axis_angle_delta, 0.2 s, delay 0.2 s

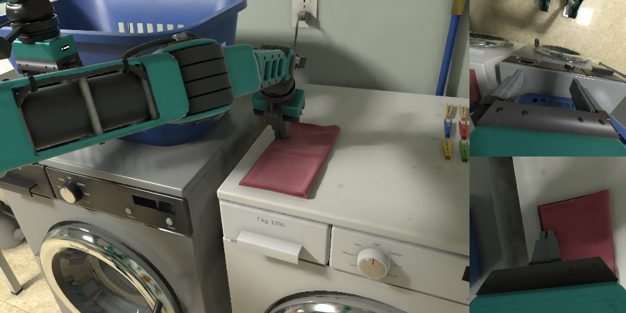R 695 -337 873, 43 10 -90, 2 -99 -10, 3. L 408 -33 1025, 0 0 -100, 0 100 0, 94. Camera -37 -595 1296, 75 39 -53, 42 -91 -8

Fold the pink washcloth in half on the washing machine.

right position: 0.0 0.0 0.5; rotation: -0.60 -0.72 -0.35 0.2; gripper: 0.0
left position: 0.0 0.0 0.0
